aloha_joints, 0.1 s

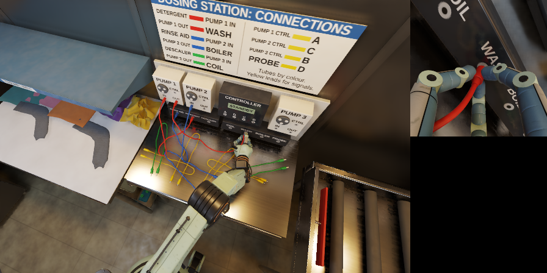R joints 18 51 88 -39 -49 88, 751 -129 967, 96 18 -23, 27 -87 42, 8, tips 0 -13 145, 10 7 144, -10 6 144. Torso joints 280. Base. Camera 199 -141 1909, 44 20 -88, 38 -93 -2
[0.311, 0.892, 1.530, -0.675, -0.860, 1.531, 0.06, 0.000, -0.013, 0.145, 0.010, 0.007, 0.144, -0.010, 0.006, 0.144, 0.280, 0.000, 0.000, 0.000]

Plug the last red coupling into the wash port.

[0.310, 0.899, 1.517, -0.680, -0.854, 1.537, 0.20, 0.000, 0.015, 0.126, -0.022, -0.012, 0.115, 0.022, -0.012, 0.115, 0.280, 0.000, 0.000, 0.000]
